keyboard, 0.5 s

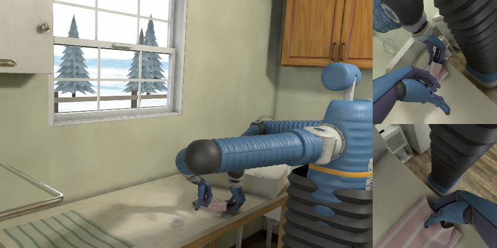R 245 663 1704, -39 68 62, 65 68 -34, 2, tips 15 33 144, 24 50 143, 7 49 144, -11 42 138. L 103 637 1583, 1 100 0, -68 0 -74, 45, tips 15 -11 144, 23 -72 142, 6 -71 142, -11 -73 137. Camera 703, 1 16 99, 100 -5 0

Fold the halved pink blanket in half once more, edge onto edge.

R> a4 f9 s5 k8 j7 x2
